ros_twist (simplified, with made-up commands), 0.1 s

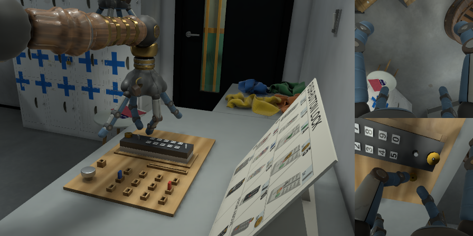R 691 74 59, -1 0 -100, -69 72 1, 27, tips 0 -25 178, 138 0 165, 0 22 177, -138 0 165. L 489 544 283, 0 0 -100, 0 -100 0, 195, tips 0 110 179, 110 0 179, 0 -110 179, -110 0 179. Camera 839 -767 402, -5 94 -34, 100 7 3

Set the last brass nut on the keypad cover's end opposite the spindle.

right_twist: {linear: {x: 0.001, y: 0.009, z: -0.034}, angular: {x: -0.05, y: 0.04, z: 0.00}}
right_gripper: {position: 0.030}
right_thumb: {thumb_x: 0.000, thumb_y: 0.000, thumb_z: 0.000}
right_index: {index_x: 0.000, index_y: 0.000, index_z: 0.000}
right_middle: {middle_x: 0.000, middle_y: 0.000, middle_z: 0.000}
right_ring: {ring_x: 0.000, ring_y: 0.000, ring_z: 0.000}
left_twist: {linear: {x: 0.000, y: 0.000, z: 0.000}, angular: {x: 0.00, y: 0.00, z: 0.00}}
left_gripper: {position: 0.195}
left_thumb: {thumb_x: 0.000, thumb_y: 0.000, thumb_z: 0.000}
left_index: {index_x: 0.000, index_y: 0.000, index_z: 0.000}
left_middle: {middle_x: 0.000, middle_y: 0.000, middle_z: 0.000}
left_ring: {ring_x: 0.000, ring_y: 0.000, ring_z: 0.000}
